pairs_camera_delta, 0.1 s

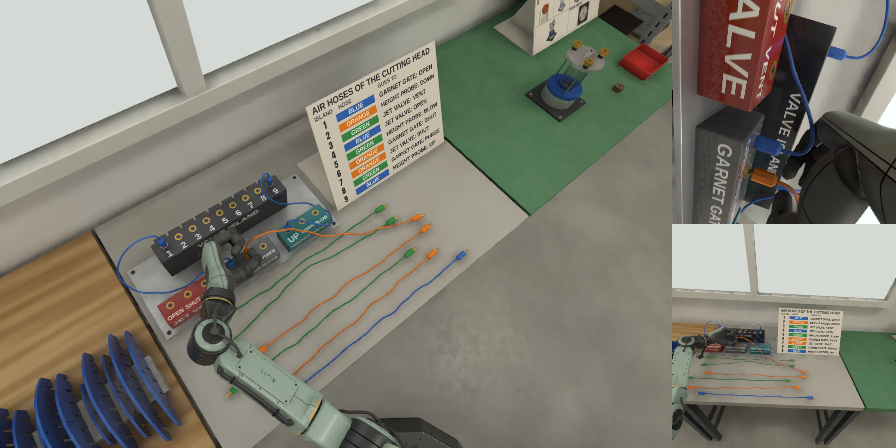R -201 46 931, 57 -45 69, -74 -64 19, 6, tips 22 38 129, 24 74 130, 8 52 89, -13 48 79. Base. Camera 948, 7 -47 -88

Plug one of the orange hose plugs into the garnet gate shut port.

position x=+0 y=+2 z=+2 rotation rx=-0.1 ry=-0.1 rz=+0.0 grip=-6 thumb thumb_x=+0 thumb_y=+4 thumb_z=+0 index index_x=+0 index_y=-5 index_z=+0 middle middle_x=+0 middle_y=+0 middle_z=+0 ring ring_x=+0 ring_y=+0 ring_z=+0 | base forward=+0 left=+0 turn_left=+0.0
